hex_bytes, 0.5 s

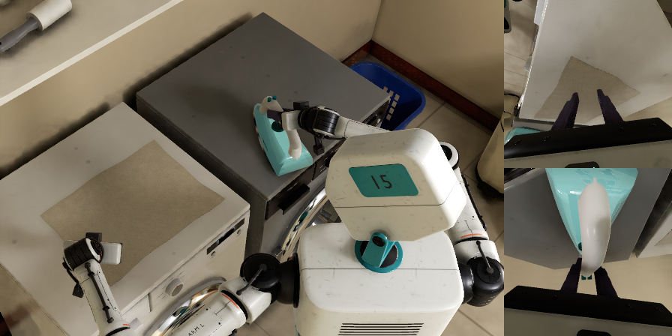R 166 1448 1356, -43 61 67, -89 -17 -42, 29. L -277 1496 909, 2 82 57, -100 0 3, 46. Camera 1567, 5 78 62, 100 -7 0

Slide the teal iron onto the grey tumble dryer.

716948810740827767FFF800800800800800800A40
